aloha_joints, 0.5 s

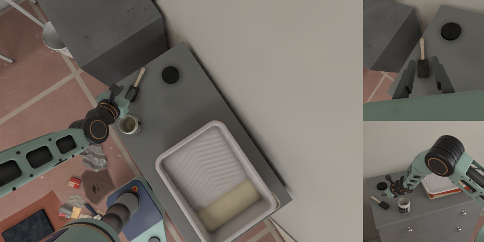R joints 41 53 -18 100 152 21 37, 461 -583 101, 45 -57 -69, -79 -61 -1, 32. Torso joints 330. Camera 218 -653 719, 6 -4 -100, -55 -83 0
[0.715, 0.925, -0.309, 1.737, 2.651, 0.361, 0.653, 0.40, 0.330]

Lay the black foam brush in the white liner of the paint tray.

[0.587, 1.093, -0.453, 1.541, 2.644, 0.291, 0.903, 0.40, 0.330]
